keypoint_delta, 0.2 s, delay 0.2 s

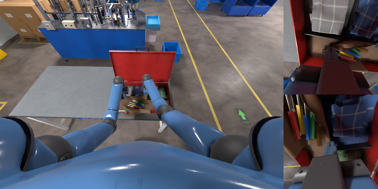R 40 791 489, 0 100 -5, 2 5 100, 2. L -158 758 457, 5 100 4, 100 -5 -3, 4. Base. Head 0 58. Camera 1671, 0 85 53, 100 0 0

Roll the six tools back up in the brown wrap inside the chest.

R501517505500501503500501494 L500507501496501501504500501 B500500500
